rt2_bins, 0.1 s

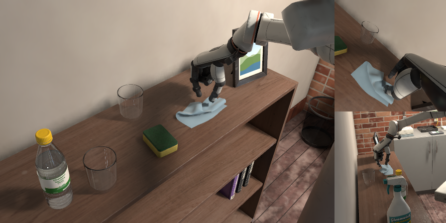R 572 252 992, -3 -4 -100, 60 80 -5, 13, tips 21 44 176, 21 94 179, 9 62 106, -14 57 94, -30 55 85. Camera -340 378 1631, 79 0 -62, 3 -100 3

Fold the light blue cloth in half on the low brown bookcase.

0 127 133 135 129 127 125 235 128 128 128 128 128 128 128 128 128 128 128 128 128 128 128
